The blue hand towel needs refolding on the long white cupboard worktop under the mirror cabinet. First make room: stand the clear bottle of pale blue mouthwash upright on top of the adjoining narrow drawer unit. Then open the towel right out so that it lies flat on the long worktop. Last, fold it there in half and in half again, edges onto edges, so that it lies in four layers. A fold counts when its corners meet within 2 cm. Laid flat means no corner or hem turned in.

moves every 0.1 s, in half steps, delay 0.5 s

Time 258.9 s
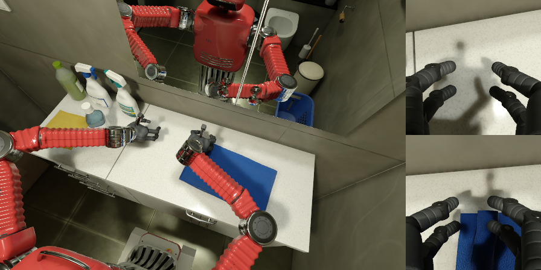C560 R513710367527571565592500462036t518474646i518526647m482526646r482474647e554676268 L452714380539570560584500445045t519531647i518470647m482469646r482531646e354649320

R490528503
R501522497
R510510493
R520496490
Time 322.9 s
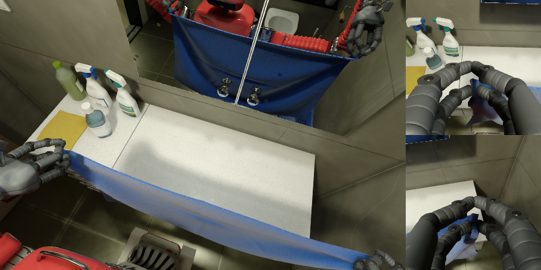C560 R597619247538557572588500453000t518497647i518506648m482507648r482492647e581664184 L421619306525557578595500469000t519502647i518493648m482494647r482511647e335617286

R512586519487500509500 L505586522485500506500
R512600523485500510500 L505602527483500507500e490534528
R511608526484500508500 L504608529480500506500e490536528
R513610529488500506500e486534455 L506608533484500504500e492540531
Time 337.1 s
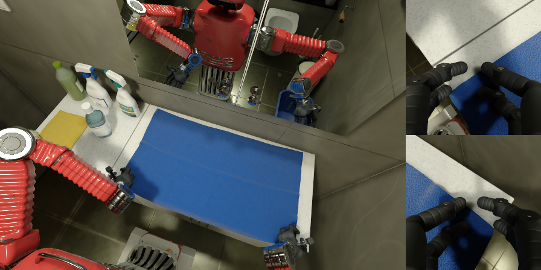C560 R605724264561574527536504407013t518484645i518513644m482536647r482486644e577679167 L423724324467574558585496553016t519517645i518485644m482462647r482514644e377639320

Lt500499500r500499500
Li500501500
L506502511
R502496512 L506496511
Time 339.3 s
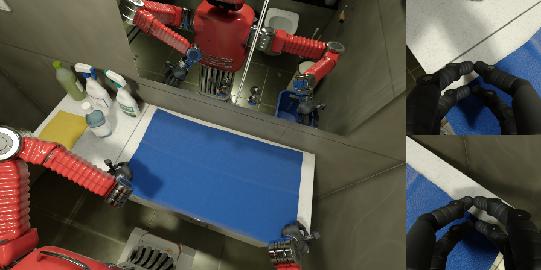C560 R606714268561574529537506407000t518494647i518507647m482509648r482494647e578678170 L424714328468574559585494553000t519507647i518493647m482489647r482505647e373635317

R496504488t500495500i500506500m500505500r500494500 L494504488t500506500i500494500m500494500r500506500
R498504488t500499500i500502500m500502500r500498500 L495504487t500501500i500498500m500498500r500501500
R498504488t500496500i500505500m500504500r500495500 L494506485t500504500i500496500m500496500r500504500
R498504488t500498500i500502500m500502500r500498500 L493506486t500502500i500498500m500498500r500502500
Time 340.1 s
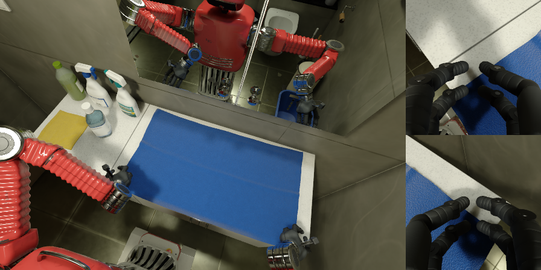C560 R605717264561574529537506407008t518488647i518512647m482512647r482488647e576679165 L422717324468574559585494553013t519515647i518486647m482486647r482514647e375634317

R499506489t500495500i500505500m500505500r500495500 L495508487t500505500i500495500m500495500r500505500
R498510492t500498500i500502500m500502500r500498500 L494512489t500501500i500498500m500498500r500502500
R497516495t500495500i500505500m500505500r500495500 L497516495t500504500i500496500m500496500r500504500
R499518498t500493500i500507500m500507500r500493500 L499516498t500506500i500494500m500493500r500507500
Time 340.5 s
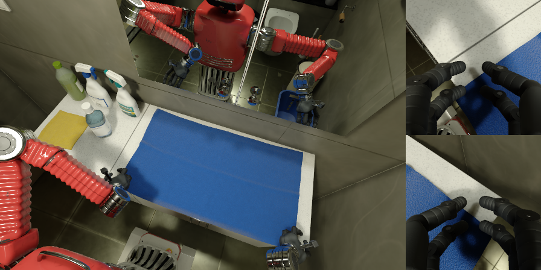C560 R605718262561574529537506407016t518484647i518516647m482516647r482484647e575680163 L421719321468574559585494553020t519518647i518482647m482482647r482518647e375635317

R501512502t500492500i500508500m500509500r500491500 L502512504t500507500i500493500m500493500r500507500
R502506508i500506500 L503506510
R503500514 L505500518
R507498517m500501500 L508498523r500502500
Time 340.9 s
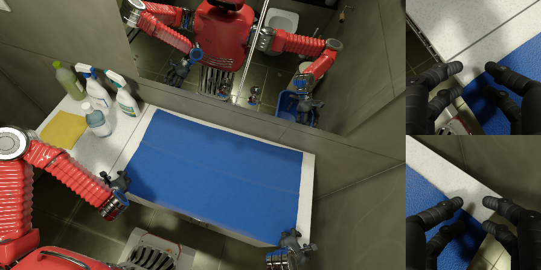C560 R605720260561574529537506407025t518480647i518520647m482520647r482480647e574681161 L420721319468574559585494553028t519522647i518478647m482478647r482522647e377636318

R507498517 L508498525
R504500512 L505500518
R505500509 L503500514501500502500
Rm500495500 L503502510m500505500r500501500
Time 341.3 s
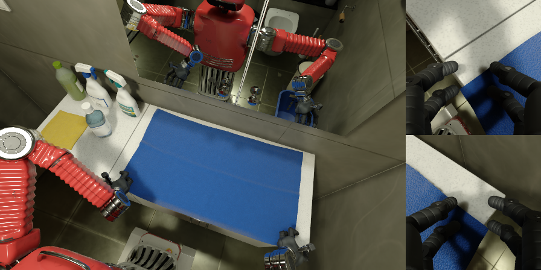C560 R605724260561574529537506407040t518472647i518527647m482528647r482472647e575680162 L420724320468574559585494553041t519528647i518472647m482472647r482528647e378638319

Rm500494500 Lm500507500
Rm500493500 Lm500509500
Rm500492499 Lm500511499
Rm500491499 Lm500512499
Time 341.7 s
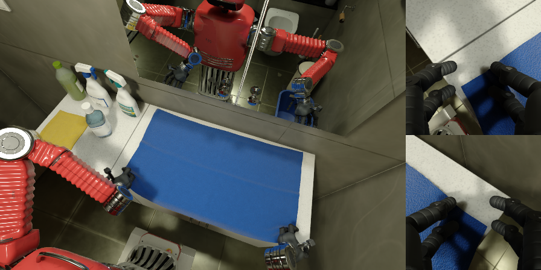C560 R606724263561574528537505407042t518471647i518529647m482533647r482471647e576680165 L422724324468574559585495553042t519529647i518471647m482467647r482529647e376639319

R503500505499498498500m500490499 Lm500513499
Rm500489499 L501500506500500500500m500514499
R504498507499498498500t500503499i500496499m500495499r500503499 L502500508t500497499i500503499m500505499r500498499
R502496508499500498500t500507498i500491498m500491498r500509498 L503498510501502502500t500493498i500509498m500509498r500492498
R503498510499500498500i500491498m500490498r500509498 L505498509t500492498i500510498m500510498r500491498
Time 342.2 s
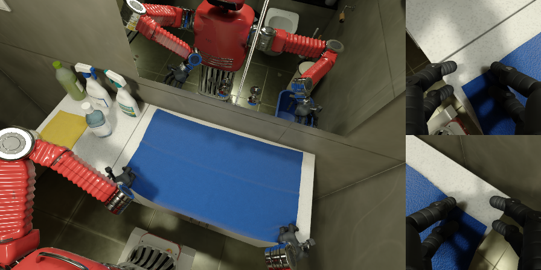C560 R606723263561575528536505407042t518471647i518529647m482533647r482471647e576680165 L422724324467574558585496553042t519529647i518471647m482465647r482529647e377639319

R501498506t500506499i500491498m500492498r500509498 L505498509
R499498503t500498501i500502501m500502501r500498501 L502498504t500495499i500506498m500508498r500493499
R498498501t500499502m500500502r500497502 L501498502t500494499i500507498m500508498r500492499
R498498501t500501501i500502502m500499502r500499502 L503498501500500500500t500501501i500498502m500500501r500502502
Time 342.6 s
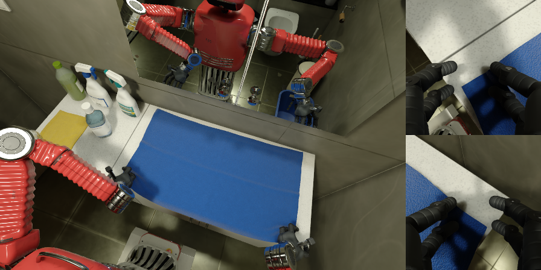C560 R606723263561575527537503407041t518472647i518528647m482533647r482471646e577680166 L422724324466574557584497554041t519528647i518472647m482466647r482529646e377639319

R499498503 Lt500503502m500501502r500503502
R499498503t500505500i500496501m500495500r500504501 L502498499t500501502i500498503m500501502r500501502
R498498501t500501500i500498500m500498500r500501500 Lm500503501
R498498501t500508497i500488496m500488496r500511496 Lt500499500i500501500m500501500r500501501
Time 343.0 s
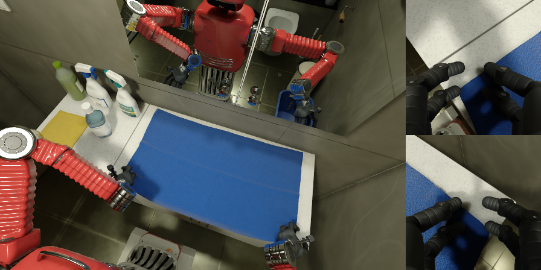C560 R606724265561574526537503407027t518477646i518520645m482524645r482479645e577679168 L423724326466574558585497553021t519519645i518482644m482476645r482519644e377639320

Rt500501500i500498500m500499500r500501500 L500498500t500492497i500513495m500512496r500489496
Rt500502500i500497499m500497499r500503500 Lt500484494i500523490m500523491r500478491
Rt500506498i500491497m500491497r500509497 L500498500
Rt500501501i500500501m500499501r500500501 Lt500488495i500516493m500517493r500483493
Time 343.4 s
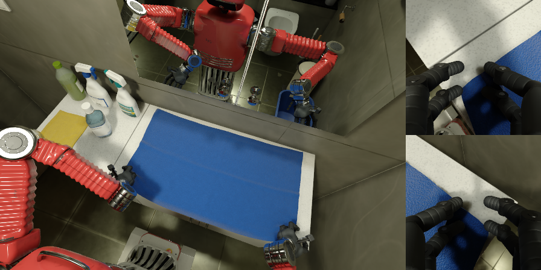C560 R606723266561574526537503407026t518480646i518521647m482522647r482479646e578679168 L423724326466574558585498553024t519520646i518480646m482478646r482520646e378639320

R500498500t500502499i500496499m500496499r500504499 L502498499t500507504i500488506m500493505r500508505
Rt500508498i500489496m500489496r500511496 Lm500492505r500510505
Rt500500501i500502502m500501502r500499502 Lt500505503i500491505r500508504
R498498501t500499501i500501501m500501501r500499501 L500498500t500500501i500500501m500501499r500499500
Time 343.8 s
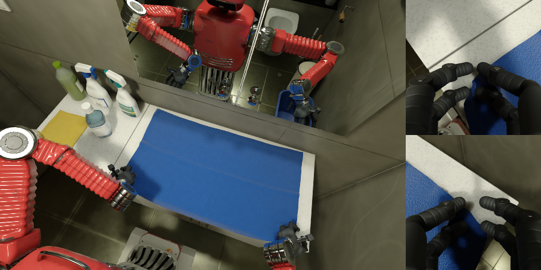C560 R606724266561574526537503407016t518483646i518515646m482517645r482484645e578679169 L423724326466574558585498553000t519509643i518496641m482490643r482508642e378639320

Rt500503499i500495498m500494498r500506498 Lt500492497i500512496m500512495r500488496
R498498501t500501501i500500501m500501501r500499501 L501500502t500483492i500525488m500526488r500475488
R498498501t500502501i500499502m500500502r500500502 L503498501t500478488i500530482m500531483r500469482
Rt500501502i500501503m500501503r500499503 Lt500480489i500527482m500531481r500469481
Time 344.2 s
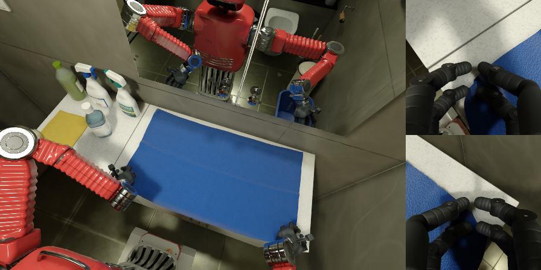C560 R606724266561574526537503407000t518490644i518506643m482508643r482493643e578679169 L424724326466574558585498553010t519514646i518488646m482486647r482513646e378639320

Rt500503500i500498501m500498501r500502501 Lt500503502i500496503m500495502r500504502
R500498500t500504500i500496500m500497500r500504500 L500498500t500501503i500498504
Rt500504500i500495500m500496500r500504500 Li500499503m500495502
Rt500504500i500495500m500496500r500504500 Lt500497501i500503501r500503501
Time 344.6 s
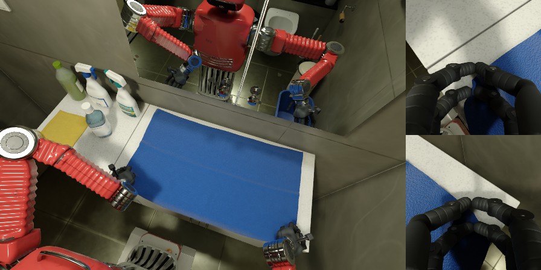C560 R606724266561574526537503407001t518490645i518507645m482508644r482492644e578679169 L424724327466574558585497553000t519507644i518496643m482491644r482508644e378639320

Rt500505500i500494499m500496500r500505500 L500498500t500495500i500505500
R501492502t500506500i500494499m500495500r500506500 L501490502t500494499i500506500
R502482504t500507499m500494500 L502480504t500493499
R504464507t500508496i500488495m500490496r500510495 L502464508t500491496i500512494m500509497r500492497e491474487
R503452510t500518490i500473485m500475486r500525485 L503454510t500482490i500526484m500523489r500478489e485472485
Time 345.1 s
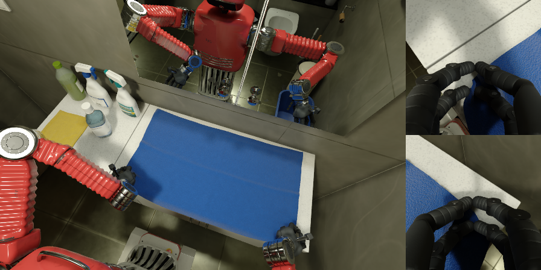C560 R605723267561574526537503407000t518493647i518506647m482507646r482494646e578679169 L424724327466574558585498553000t519509647i518494647m482487646r482510646e378639320

R501462506t500527483i500461474m500464475r500537474 L501462506t500473483i500537473m500533480r500467480
Rt500529482i500459470m500461472r500540471 Lt500472482i500538472m500529481r500471481
Rt500528482r500539472 Lt500473483m500528482r500472482
Rt500499499i500499498m500500499r500500499
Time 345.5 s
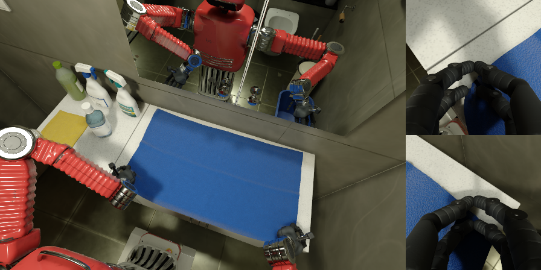C560 R606721267561574526537503407000t518495649i518507649m482507649r482494649e578679170 L425721327466574558585498553000t519506648i518494649m482486646r482511646e378638319

Rt500498499r500499499 Lt500479487i500530480m500522488r500479488
Rt500498499i500500498m500501499r500499499 Lt500486492i500521487m500513494r500488494
Rt500502498i500495497m500496497r500504497 Lt500493496i500510494m500503499r500498499
Rt500504498i500493497m500493497r500506497 Lt500498498i500503497m500497501r500504501
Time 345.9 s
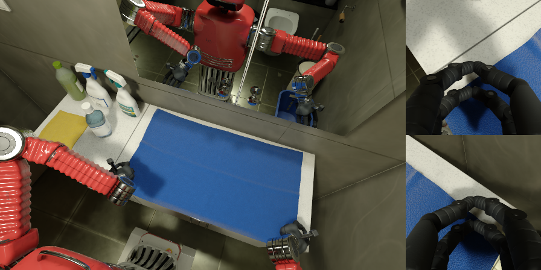C560 R606715269561574526537503407000t518497647i518506648m482505648r482496648e579678172 L425715329466574558585498553000t519505647i518496647m482494643r482503643e375634317

Rt500507497i500489495m500489495r500510495 Lt500498498m500497501r500504501
Rt500504499i500494498m500494498r500506498 Lt500498498
R500498496503500501500 L497498495502500499500i500504498m500499500r500501500
R500500491504500503500t500502499i500495498m500496498r500504498 L495498491504498498500t500498498i500503498
R498502488505500502500t500498499i500499499m500500499r500500499 L494500488505496497500t500502500i500499500m500499501r500501501
R498502488507500501500t500496499i500502499m500503499r500497499 L493502486508496498500t500507500i500493501m500497502r500504502
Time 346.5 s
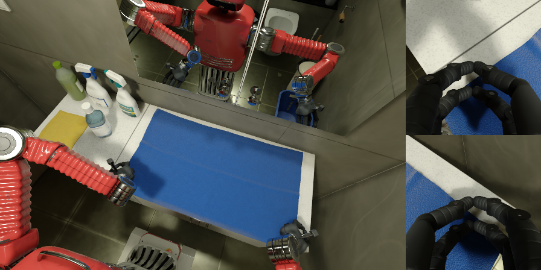C560 R606715269561574526537503407000t518494646i518507647m482507647r482494647e579678172 L425716329466574558585498553000t519506647i518494647m482493644r482505644e375634317

R500502487506500503500t500492500i500508500m500508500r500492500 L493504486508496498500t500511501i500488501m500494502r500508502
R500502487506500503500t500496500i500505500m500505500r500495500 L493502486508496498500t500507500i500492500m500497501r500505501
R500502487508500503500t500495500i500506500m500506500r500494500 L491502487507496496500t500506500i500493500m500495500r500506500
R497504486508500503500t500497500i500504500m500504500r500496500 L491502487507496496500
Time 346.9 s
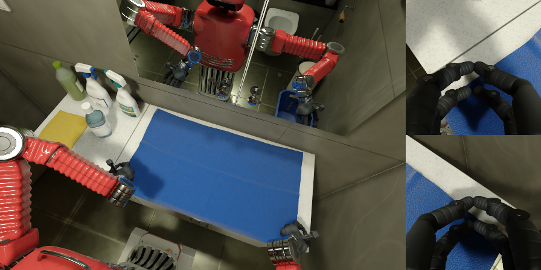C560 R606716268561575527537504407000t518494647i518507647m482506647r482494647e578679170 L424716328466573559585496553000t519507646i518494646m482490645r482508644e375634317

R499502485506500503500t500494500i500507500m500506500r500494500 L492502484508496498500t500505500i500494500m500494500r500506500
R500502487506500503500t500497500i500504500m500504500r500496500 L492502484508496498500t500503500i500497500
R500502487508500503500t500495500i500506500m500506500r500494500 L493502486508496498500t500505500i500495500m500494500r500506500
R498504488508498503500i500503500m500503500r500497500 L493502486508496498500t500503500i500497500m500496500
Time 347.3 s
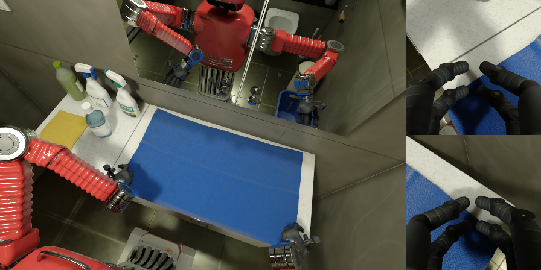C560 R606717265560574531536509407008t518487646i518512647m482512646r482488646e577679166 L423717325466571562583492555016t519516646i518485647m482486647r482514646e378634317

R499504485506500503500t500495500i500505500m500505500r500495500 L493502486508496498500t500505500i500494500m500494500r500506500e522492495
R499502485506500503500i500503500m500503500r500497500 L493502486507496496500t500502501i500497500m500497500r500503501e522486491
R500502487508500503500t500495500i500505500m500505500r500495500 L493502486507496496500t500504501i500495500m500494500r500505501e521490493
R500502487508500503500t500497500i500503500m500503500r500497500 L492504484507496496500t500502500i500498500m500497500r500503500e522496495
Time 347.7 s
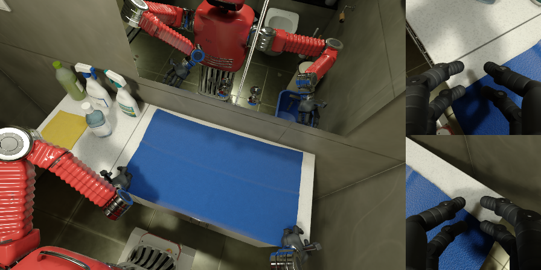C560 R606718263558574534536514408018t518483646i518517647m482516646r482484646e574680160 L421717323465568565581487557024t519520646i518480647m482482647r482518646e380635317

R500504487508500503500t500495500i500505500m500505500r500495500 L493504486508496498500t500505500i500495500m500494500r500506500e525496496
R500502487506500503500t500498500i500503500m500503500r500497500 L493502486508496498500t500501500i500499500m500499500r500501500e526492493
R500502487505500502500t500495500i500506500m500506500r500494500 L493500486508496498500t500504500i500496500m500496500r500504500e522494495
R499504489505500502500t500498500i500503500m500503500r500497500 L492502488505496497500t500502500i500498500m500498500r500502500e519504497
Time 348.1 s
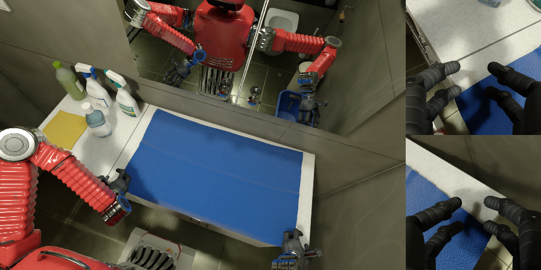C560 R606719260556573539536520409029t518478646i518522647m482522646r482478646e571681155 L420718320465565568579482559035t519526646i518475647m482475647r482525646e384633316

R500506491505500502500t500495500i500505500m500505500r500495500 L495506494504496498500t500505500i500495500m500495500r500505500
R500510496t500494500i500506500m500506500r500494500 L497512495t500504500i500495500m500496500r500504500
R498518496i500505500r500495500 L500520496
R499522498t500499500i500502500m500502500r500498500 L502520499t500500499i500499500m500499500r500501500
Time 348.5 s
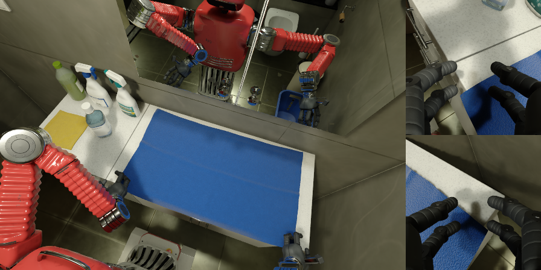C560 R606720258555572542535526410037t518473646i518526647m482526646r482474646e568682151 L418719318464562570577477559042t519529647i518471647m482471647r482529647e389632315

R500518500 L501516502t500499500
R499510503t500502500i500497500m500497500r500503500 L501510502t500497500i500503500m500503500r500497500
R497502504i500496499 L503504501t500496500i500507499m500507499r500493499
R497496504t500508499i500487497m500488498r500512498 L504498503t500499500i500501500m500501500r500499500
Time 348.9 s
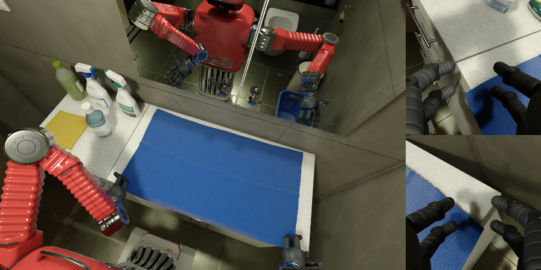C560 R605722256554571545535529411048t518468646i518532647m482532646r482468647e566683148 L417721316463560571575474561051t519534647i518467647m482467647r482533647e392633316

R497494504t500502500i500498500m500499500r500502500 L504496503t500498500i500503500m500502500r500497500
R497496506t500503501i500498501m500497501r500503501 L504496503t500495500i500505500m500504500r500495500
R498496505t500500501i500500501m500499501r500501501 L505496502i500505500
R498496505t500508498i500489497m500488497r500512497 L506496503t500495500i500505500m500505500r500495500
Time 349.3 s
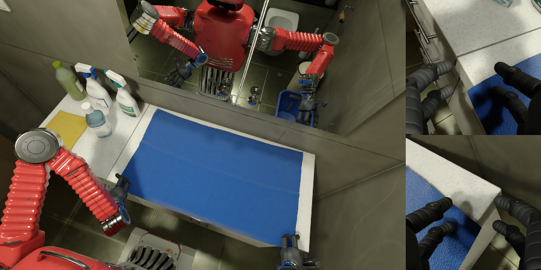C560 R605726256554571545535529411051t518467646i518534647m482534646r482466646e566683148 L417725316463560571575474561051t519533646i518466647m482466647r482534647e394636317

R497496504t500502500i500498500m500499500r500502500 L505496504t500496500i500504500m500505500r500496500
R497496504497500499500t500503501i500498501m500498501r500502501 L504496503t500493498i500511497m500510497r500490497
R497494504492500497500t500502500i500498500m500497500r500503500 L504496503t500500501i500501500m500500501r500499500
R497492504486500494500t500500501i500501500m500500501r500500501 L504496503t500498501i500502501m500501501r500498501
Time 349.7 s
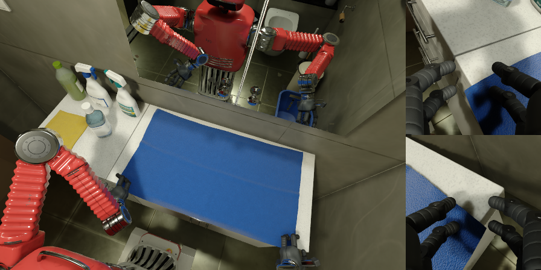C560 R605726257554571545535529411041t518470646i518528646m482529646r482472646e567682149 L418725316463560571575474561043t519530646i518471647m482470646r482529647e394636317

R497492504477500490500t500502500i500500501m500499500r500501500 L504496503t500497501i500501501m500502501r500498501
R498490505471500488500t500504499i500495499m500495499r500505499 L504496503499500503500t500495500i500504500m500505500
R498492505472500490500t500501500i500501501m500499500r500499500 L504496503497500506500t500494498i500508498m500508498r500492498
R497492504478500491500t500501500i500500501m500501500r500499500 L504494503490500512500t500499500i500501500m500501500r500499500
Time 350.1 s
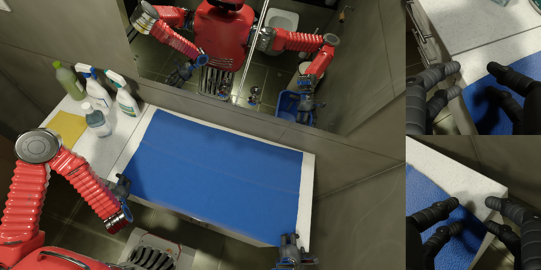C560 R604725259554571545535529411033t518474646i518523646m482524646r482477646e568682150 L419725317463560571575474561030t519523646i518477646m482477646r482523646e394636317

R498494501486500494500i500502501 L505492502485500519500t500498499i500503499m500503499r500498499
L504492503482500523500t500495499i500507498m500508498r500493498
R500498500 L504494503482500521500t500501501i500499501m500499501r500501501
L503494501486500516500t500502501m500498501r500502501
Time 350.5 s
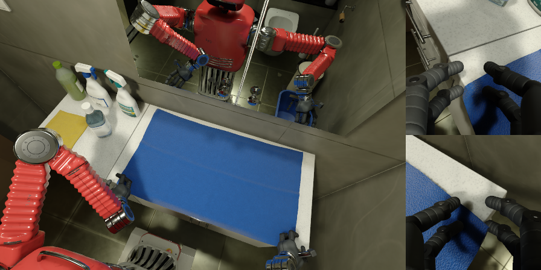C560 R604724259559574534537513408029t518477646i518522646m482522646r482479646e572680157 L420724318463560571575475561023t519519647i518480647m482480647r482520646e394636317

Lt500503501
Lr500502501
L500498500500500500500
hold
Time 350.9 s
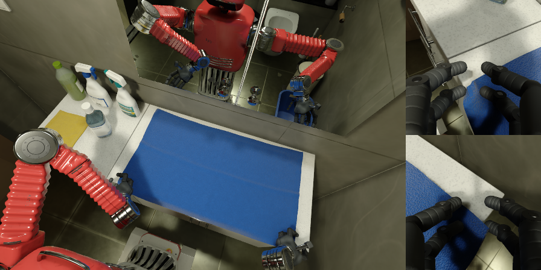C560 R604723260562574525537500407028t518478646i518522647m482522646r482478646e575679163 L421723319455561565578490562015t519516646i518485645m482484645r482516645e395636316

hold
Rt500501500i500499499 Lt500499500i500501500m500501500r500499500
Rt500502500i500496499m500498500r500502500 Lt500497499i500504499m500503499r500497499
Rt500506498i500491497m500492498r500508498 L500496500t500499500i500501500m500500501r500499500
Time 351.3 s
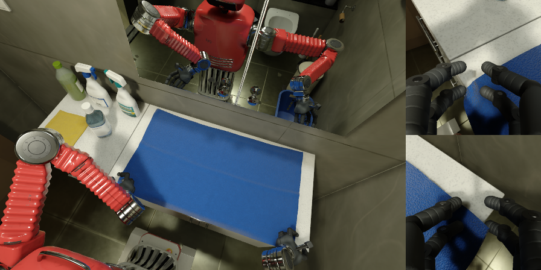C560 R604723260562574525537501407028t518478646i518522647m482522646r482478646e575679163 L421723319451562561578500563019t519517647i518483647m482483646r482517646e395636317

R498498501t500502500i500499500m500498500r500502500 L501496502t500497500i500503500m500503500r500497500
R497496504i500499500m500499500r500501500 L503496501t500495498i500508497m500507497r500493497
Rt500507498i500490497m500490497r500510497 L503498501t500500501i500501500m500501500r500500501
R499496503t500501501i500500501m500499501r500501501 L503498501t500498501i500502501m500502501r500498501
R499498503t500503501i500498501m500498501r500502501 L503496501t500498501i500502501m500501501r500498501
R497498504t500501501i500500502m500500502r500501502 Lt500495500m500504500r500495500
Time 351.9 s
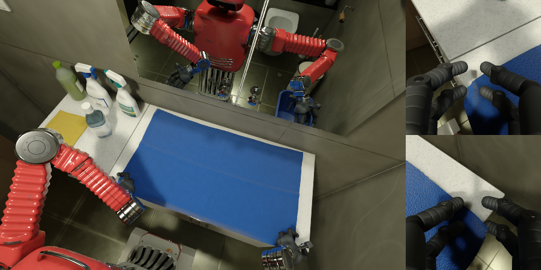C560 R604723260562574525537501407022t518481646i518518646m482520646r482480646e575679163 L421723319451562561578500563015t519515646i518485646m482484646r482516646e395636317

Rt500504500i500497501m500497501r500503501 Lt500494500i500505500m500505500r500495500
R498496501t500505500i500496500m500496500r500504500 L500498500t500495500i500505500m500505500r500495500
R499496503t500504500i500496500m500495500r500505500 Lt500495500i500505500m500505500r500494500
R497496504t500504500i500495500m500495500r500505500 Lt500494500i500505500m500507500r500493500
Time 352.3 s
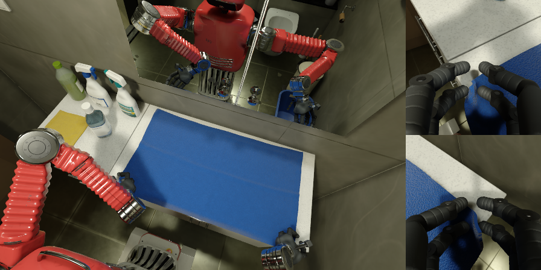C560 R604723261562574525537501407013t518485646i518513645m482514645r482486645e576679164 L422723319451562561578500563009t519513647i518488647m482487647r482513647e395636317

Rt500505500m500495500r500505500 Li500506500m500507499r500492499
Ri500495500m500494500r500505500 Lt500494499i500507499m500509498r500491498
Rt500505500i500495500m500494499r500506499 Lt500489495i500515493m500517492r500483492
Rt500505500i500495500m500492499r500507499 L500496500t500479489i500529483m500531483r500470483
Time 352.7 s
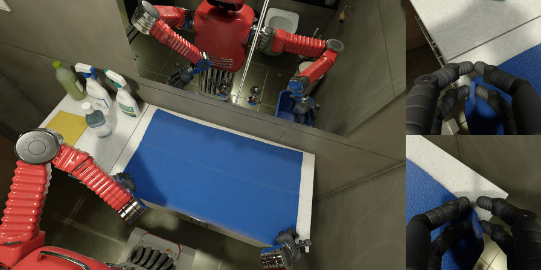C560 R603723261562574525537501407008t518488646i518512646m482513647r482488647e576679165 L422723320451562561578500563000t519507647i518492647m482489647r482510647e395636316

R501490502t500506500i500494500m500494499r500509499 L501490502t500471481i500539471m500542471r500459471
R503480505t500505498i500493497m500491496r500509496 L500480504i500539472r500459471e494484492
R503468510t500513493i500480490m500479489r500521489 L503468510
R504460512t500522487i500468480m500466480r500533480 L504458512
R505458513t500528482i500460472m500458471r500541471 L504460512e484472486
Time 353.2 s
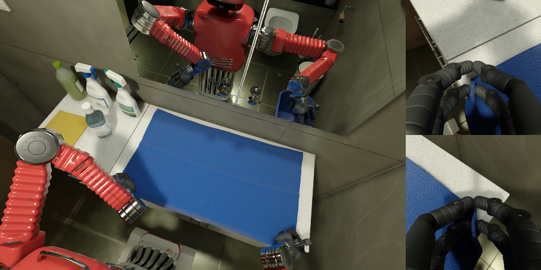C560 R603723262562574525537501407000t518494647i518507647m482510648r482491648e576679165 L422723320451562561578500563000t519505648i518493649m482490649r482509649e395636316

R503466510m500458472r500541472 L503468510e491470482
R501480506 L501480506e500474482
R501492502 L501490502e505478484
hold
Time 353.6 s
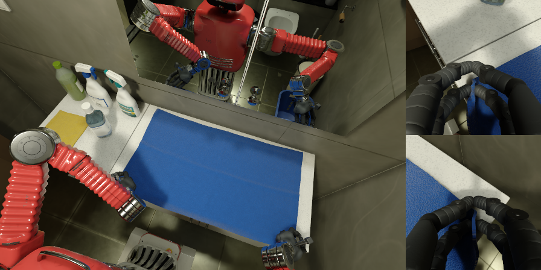C560 R603721263562574525537501407000t518495648i518507648m482510649r482492649e577679167 L422720321451562561578500563000t519503647i518494648m482491648r482508648e394633315

hold
hold
hold
R501498497
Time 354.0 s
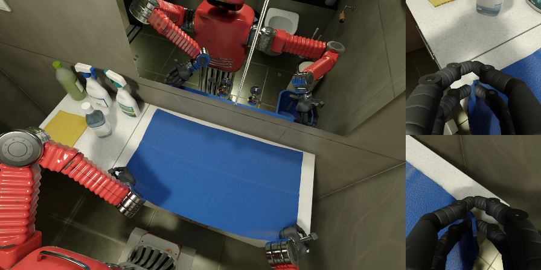C560 R604713265562574525537501407000t518497647i518506648m482508648r482492648e578678170 L423713323451562561578500563000t519503647i518494648m482491648r482508648e392627312

hold
hold
hold
hold
hold
